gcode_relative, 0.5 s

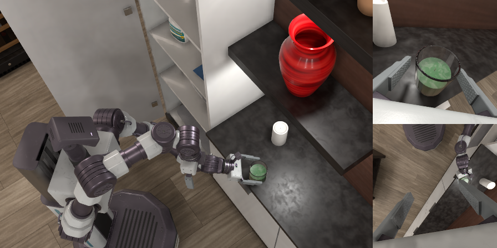R 444 32 522, 0 0 -100, 0 100 0, 104. L 649 264 61, 89 19 -42, 21 -98 1, 104. Camera 685 -598 2037, -17 46 -87, 98 19 -9

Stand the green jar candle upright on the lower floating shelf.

T2 G91 G1 X12.6 Y1.9 Z-5.2
